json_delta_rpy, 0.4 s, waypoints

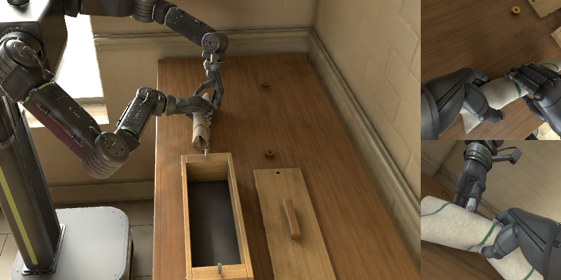R 546 -21 52, 58 12 -80, 81 -1 59, 34, tips 12 12 104, 18 62 106, 3 55 105, -10 55 102, -23 53 91. L 544 36 62, -68 -37 -63, -71 12 69, 57, tips 13 -4 104, 18 -75 105, 3 -74 105, -11 -75 102, -24 -76 91. Base. Camera 474 -1210 893, 6 78 -62, 100 -8 0

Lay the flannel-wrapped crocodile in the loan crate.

{"right": {"position": {"x": -0.1, "y": 0.0, "z": 0.3}, "grip": 0.23, "thumb": {"thumb_x": 1.0, "thumb_y": 8.0, "thumb_z": 0.0}, "index": {"index_x": -1.1, "index_y": -9.1, "index_z": -1.0}, "middle": {"middle_x": 0.0, "middle_y": -1.0, "middle_z": -1.0}, "ring": {"ring_x": -0.5, "ring_y": -1.3, "ring_z": -0.2}, "little": {"little_x": 0.0, "little_y": -0.1, "little_z": 0.0}}, "left": {"position": {"x": 25.4, "y": 32.0, "z": 23.4}, "grip": 0.72, "thumb": {"thumb_x": 0.1, "thumb_y": 0.1, "thumb_z": 0.0}, "index": {"index_x": 0.1, "index_y": -0.1, "index_z": -0.4}, "middle": {"middle_x": 0.0, "middle_y": -0.1, "middle_z": 0.0}, "ring": {"ring_x": -0.1, "ring_y": -0.1, "ring_z": 0.0}, "little": {"little_x": 0.2, "little_y": 0.8, "little_z": 0.8}}, "base": {"forward": 0.0, "left": -0.1, "turn_left": 0.0}}
